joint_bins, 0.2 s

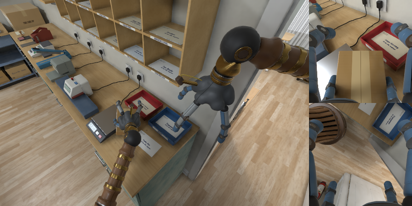R joints 55 90 -71 137 100 -96 139, 477 -163 457, 6 11 -99, 56 -83 -5, 195, tips 0 -110 179, 109 0 179, 0 109 179, -109 0 179. L joints -41 -3 22 111 -41 -52 164, 740 181 166, 90 25 -36, 41 -78 47, 176, tips 0 96 182, 83 0 181, 3 -100 181, -106 4 180. Torso joints 511. Camera 117 -1 896, 69 1 -72, 2 -100 0

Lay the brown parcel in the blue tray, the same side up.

128 128 128 128 128 128 128 255 128 128 128 128 128 128 128 128 128 128 128 128 129 129 129 130 134 127 123 210 128 128 128 128 128 128 128 128 128 128 128 128 128
